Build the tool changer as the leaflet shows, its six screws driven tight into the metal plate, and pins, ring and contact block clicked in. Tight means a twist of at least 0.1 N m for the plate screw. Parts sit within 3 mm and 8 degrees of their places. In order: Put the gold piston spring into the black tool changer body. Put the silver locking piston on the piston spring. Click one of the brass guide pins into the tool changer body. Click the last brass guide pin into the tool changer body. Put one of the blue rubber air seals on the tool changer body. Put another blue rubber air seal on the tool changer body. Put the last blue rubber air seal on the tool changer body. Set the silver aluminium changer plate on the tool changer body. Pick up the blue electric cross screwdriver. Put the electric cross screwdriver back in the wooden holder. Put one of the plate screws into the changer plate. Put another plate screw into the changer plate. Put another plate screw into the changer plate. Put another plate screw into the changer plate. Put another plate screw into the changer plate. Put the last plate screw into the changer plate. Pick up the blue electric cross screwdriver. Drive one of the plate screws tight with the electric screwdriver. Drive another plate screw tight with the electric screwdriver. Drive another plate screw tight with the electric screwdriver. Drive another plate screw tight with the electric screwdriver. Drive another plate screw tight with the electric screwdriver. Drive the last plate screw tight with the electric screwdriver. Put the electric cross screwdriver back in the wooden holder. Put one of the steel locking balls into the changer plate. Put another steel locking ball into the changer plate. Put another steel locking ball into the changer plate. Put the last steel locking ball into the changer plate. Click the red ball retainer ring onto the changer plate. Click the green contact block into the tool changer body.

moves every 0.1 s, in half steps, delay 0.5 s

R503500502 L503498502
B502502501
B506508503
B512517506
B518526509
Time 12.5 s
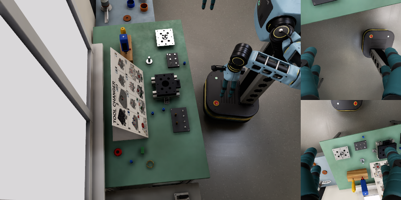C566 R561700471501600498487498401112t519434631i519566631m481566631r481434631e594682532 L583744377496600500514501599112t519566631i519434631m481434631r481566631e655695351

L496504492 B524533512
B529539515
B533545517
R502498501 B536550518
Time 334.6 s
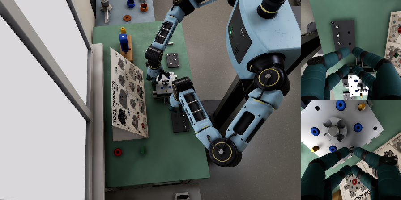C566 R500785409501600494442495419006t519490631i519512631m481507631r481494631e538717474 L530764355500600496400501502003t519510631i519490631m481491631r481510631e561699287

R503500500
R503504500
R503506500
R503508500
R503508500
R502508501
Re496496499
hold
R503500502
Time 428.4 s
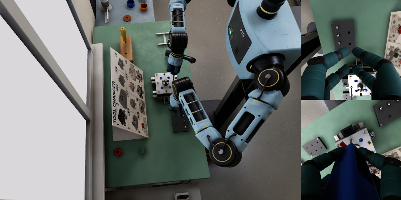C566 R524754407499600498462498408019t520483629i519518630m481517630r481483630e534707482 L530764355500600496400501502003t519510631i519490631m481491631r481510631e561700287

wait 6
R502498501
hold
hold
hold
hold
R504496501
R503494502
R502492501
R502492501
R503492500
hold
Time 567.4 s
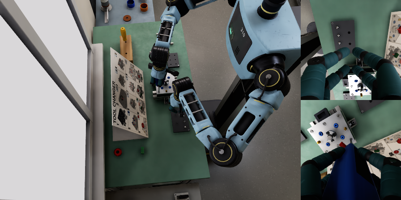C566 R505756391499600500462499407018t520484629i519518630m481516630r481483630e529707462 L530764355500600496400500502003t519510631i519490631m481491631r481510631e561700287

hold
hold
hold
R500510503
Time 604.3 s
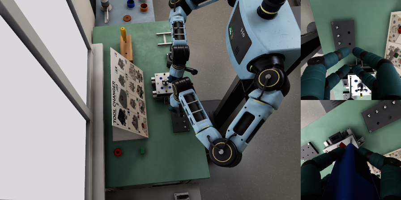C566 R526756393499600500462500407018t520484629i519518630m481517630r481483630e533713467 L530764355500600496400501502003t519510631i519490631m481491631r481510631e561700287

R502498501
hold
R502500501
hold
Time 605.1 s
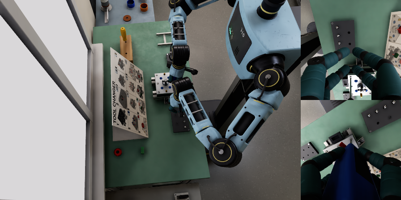C566 R526756393500600500462500408018t520484629i519518630m481517630r481483630e533713467 L530764355501600496400501502003t519510631i519490631m481491631r481510631e561700287

R502504501
hold
hold
hold
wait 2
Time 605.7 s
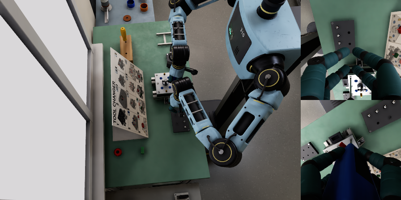C566 R526756393500600500462500408018t520484629i519518630m481517630r481483630e533713467 L530764355500600496400500502003t519510631i519490631m481491631r481510631e561700287

R503504502
hold
R502502504
hold
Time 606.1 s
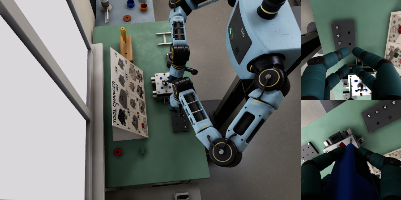C566 R526756393499600500462500408018t520484629i519518630m481517630r481483630e533713467 L530764355500600496400500502003t519510631i519490631m481491631r481510631e561700287

hold
R502504501
hold
hold
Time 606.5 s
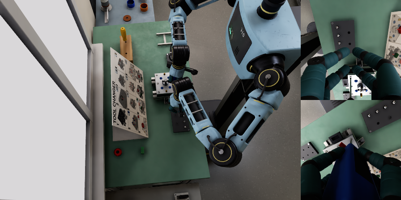C566 R526756393499600500462500407018t520484629i519518630m481517630r481483630e533713467 L530764355500600496400501502003t519510631i519490631m481491631r481510631e561700287

hold
hold
hold
hold
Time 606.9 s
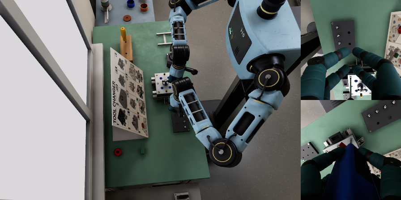C566 R526756393500600500462500407018t520484629i519518630m481517630r481484630e533713467 L530764355500600496400501502003t519510631i519490631m481491631r481510631e561700287

hold
hold
hold
hold
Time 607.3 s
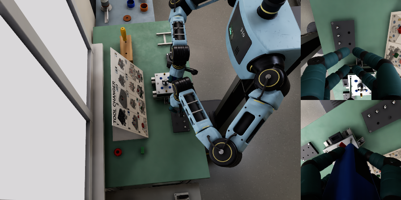C566 R526756393499600500462500408018t520484629i519518630m481517630r481483630e533713467 L530764355500600496400501502003t519510631i519490631m481491631r481510631e561700287

hold
hold
R500504503
hold
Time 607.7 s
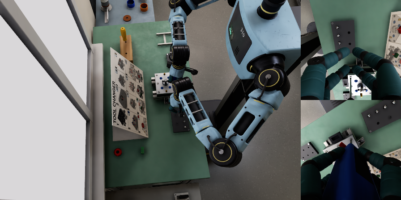C566 R526756393499600500462500408018t520484629i519518630m481517630r481483630e533713467 L530764355500600496400501502003t519510631i519490631m481491631r481510631e561700287

hold
hold
hold
R503504502
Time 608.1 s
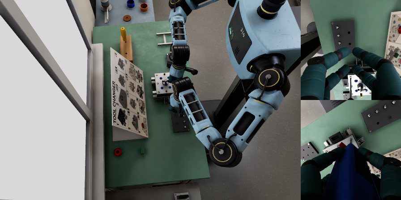C566 R526756393499600500462500408018t520484629i519518630m481517630r481483630e533713467 L530764355500600496400501502003t519510631i519490631m481491631r481510631e561700287

hold
hold
hold
hold
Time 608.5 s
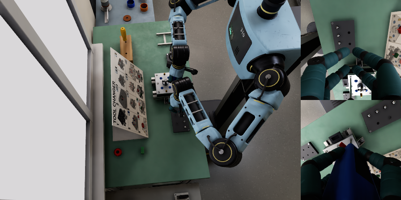C566 R526756393500600500462500408018t520484629i519518630m481517630r481483630e533713467 L530764355500600496400500502003t519510631i519490631m481491631r481510631e561700287

hold
R500504503
R500504503500500500500
hold
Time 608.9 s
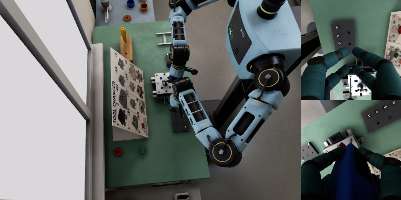C566 R526756393499600500462500407018t520484629i519518630m481517630r481484630e533713467 L530764355500600496400501502003t519510631i519490631m481491631r481510631e561700287

hold
hold
R502504501
hold
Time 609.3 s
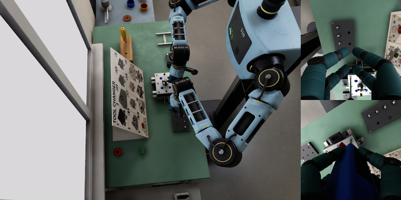C566 R526756393499600500462500408018t520484629i519518630m481517630r481484630e533713467 L530764355500600496400501502003t519510631i519490631m481491631r481510631e561700287

hold
hold
R502502504
hold
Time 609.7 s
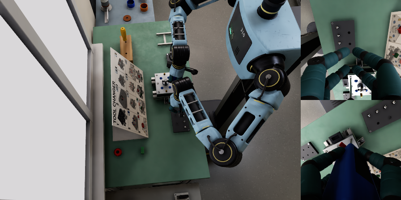C566 R526756393499600500462500407018t520484629i519518630m481517630r481483630e533713467 L530764355500600496400501502003t519510631i519490631m481491631r481510631e561700287

R500502503
hold
R502504501
hold
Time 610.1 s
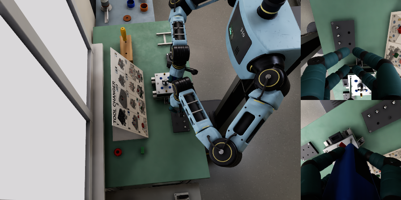C566 R526756393499600500462500407018t520484629i519518630m481517630r481483630e533713467 L530764355500600496400500502003t519510631i519490631m481491631r481510631e561700287

hold
hold
R502504504
hold
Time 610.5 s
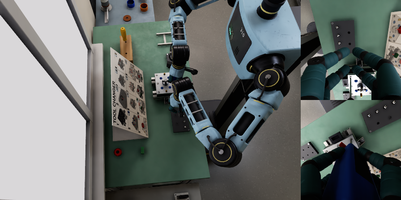C566 R526756393500600500462500407018t520484629i519518630m481517630r481484630e533713467 L530764355500600496400500502003t519510631i519490631m481491631r481510631e561700287

hold
R502502501
hold
R502498501500500500500
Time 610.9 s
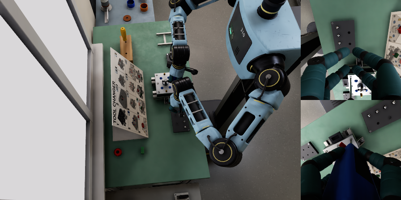C566 R526756393499600500462500407018t520484629i519518630m481517630r481483630e533713467 L530764355500600496400501502003t519510631i519490631m481491631r481510631e561700287

hold
hold
hold
hold
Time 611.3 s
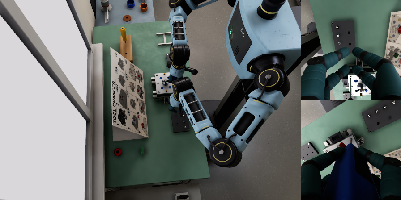C566 R526756393499600500462500407018t520484629i519518630m481517630r481483630e533713467 L530764355500600496400500502003t519510631i519490631m481491631r481510631e561700287

hold
hold
R503496502
hold
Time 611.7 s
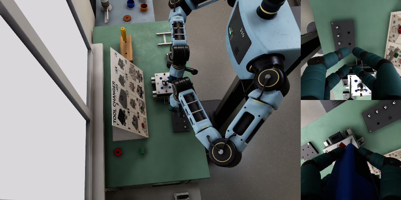C566 R526756393500600500463500407018t520484629i519518630m481517630r481483630e533713467 L530764355501600496400501502003t519510631i519490631m481491631r481510631e561700287

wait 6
R502490501
R502484504
R500478513500506500500
R499478524500512500500
R497484538500524500500e500488537
R498488549499534502500e498480549
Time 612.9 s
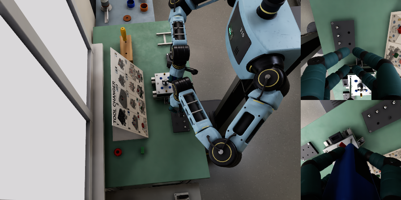C566 R526756393499600500462500407018t520484629i519518630m481517630r481483630e533713467 L530764355500600496400501502003t519510631i519490631m481491631r481510631e561700287

R498492553499540502500
R499496552499538502500
R499500542500530500500
R500504533500520500500
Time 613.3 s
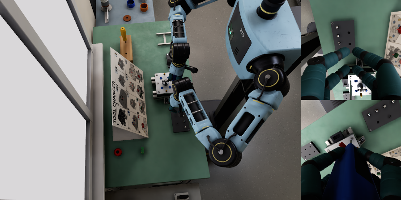C566 R526753396499600500458499409018t520484629i519518630m481517630r481483630e533712470 L530764355500600496400501502003t519510631i519490631m481491631r481510631e561700287

R500506520
R503506510500504500500
hold
hold
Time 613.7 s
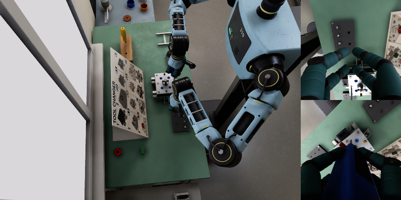C566 R525752405498600499439498421018t520484629i519518630m481517630r481483630e534710479 L530764355501600496400501502003t519510631i519490631m481491631r481510631e561700287

hold
hold
R502500501
hold
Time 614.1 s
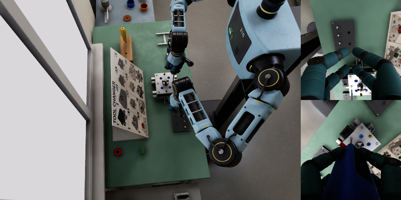C566 R525753408498600499434498425018t520484629i519518630m481517630r481483630e536710481 L530764355500600496400501502003t519510631i519490631m481491631r481510631e561700287

R502502501
hold
R504502501
R504502501
R502502501
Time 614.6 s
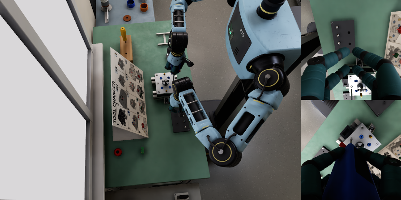C566 R525754408498600499434498425018t520484629i519518630m481517630r481483630e536710481 L530764355500600496400501502003t519510631i519490631m481491631r481510631e561700287

R502502501
R502502501
hold
R502502501500504500500
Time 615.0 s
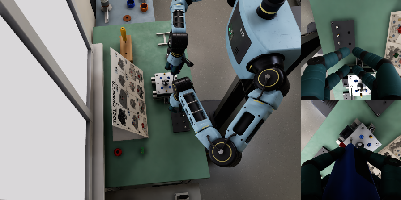C566 R525755408498600499434498425018t520484629i519518630m481517630r481483630e536711481 L530764355500600496400501502003t519510631i519490631m481491631r481510631e561700287

R502502501500508500500
R502502501500510500500
R502502501500512500500
R502500501500512500500
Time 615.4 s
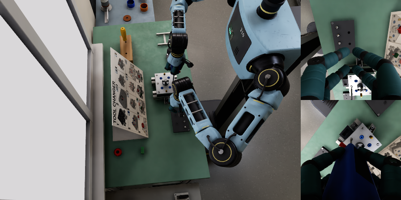C566 R525755408498600499434498425018t520484629i519518630m481517630r481483630e536711481 L530764355500600496400501502003t519510631i519490631m481491631r481510631e561700287

R502498501500512500500
R500500503500512500500
R503500500502512501500
R503500500502512501500
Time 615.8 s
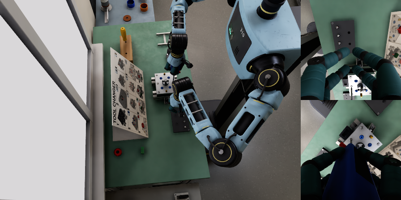C566 R525756408499600499430498428018t520484629i519518630m481517630r481483630e537712481 L530764355500600496400501502003t519510631i519490631m481491631r481510631e561700287

R503500500502512501500
R500500503500512500500
R500500503500512500500
hold
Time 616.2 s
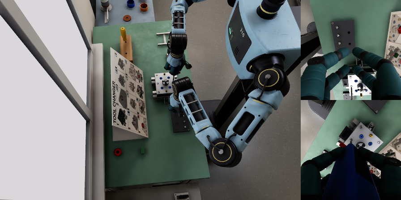C566 R525756408499600499425498434018t520484629i519518630m481517630r481483630e537712481 L530764355500600496400501502003t519510631i519490631m481491631r481510631e561700287

R502498501500500500500
hold
hold
hold
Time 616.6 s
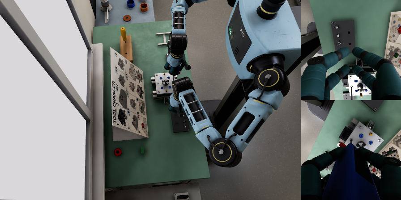C566 R525756408499600499420499439018t520484629i519518630m481517630r481484630e537713481 L530764355500600496400501502003t519510631i519490631m481491631r481510631e561700287

hold
hold
hold
hold
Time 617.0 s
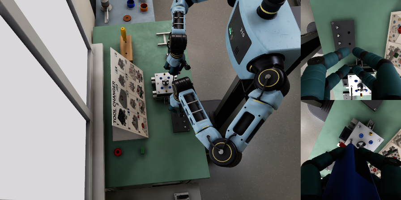C566 R525756408499600499421499439018t520484629i519518630m481517630r481483630e537713481 L530764355500600496400501502003t519510631i519490631m481491631r481510631e561700287

hold
hold
R502494501
R500490503
R500486503
R500482503
R502480501
R503478502
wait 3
